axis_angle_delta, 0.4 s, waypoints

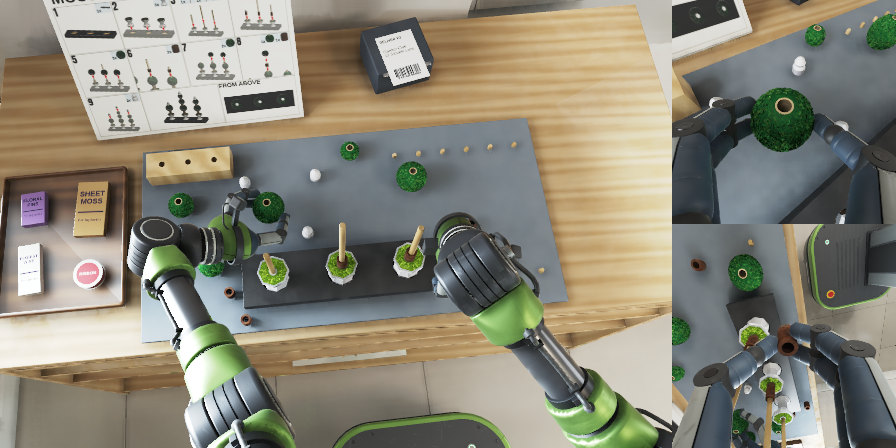R 442 6 191, -4 -1 -100, -99 13 4, 9, tips 0 -13 145, 12 14 147, -12 13 147. L 622 281 70, 62 -50 -60, -63 -78 0, 50, tips 0 34 145, 12 -34 147, -12 -34 146. Camera 230 193 1082, 33 -3 -94, -11 -99 -1

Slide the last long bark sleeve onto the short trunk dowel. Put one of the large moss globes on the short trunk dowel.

right position: -0.6 16.6 3.5; rotation: 0.02 0.05 1.00 12.2; gripper: 0.0; thumb: 0.0 0.6 -0.2; index: 0.0 -0.6 -0.2; middle: 0.0 -0.6 -0.2
left position: 1.3 2.1 4.4; rotation: -0.04 0.13 0.99 1.4; gripper: 3.5; thumb: 0.0 -0.7 -0.2; index: 0.0 0.7 -0.1; middle: 0.0 0.7 -0.1
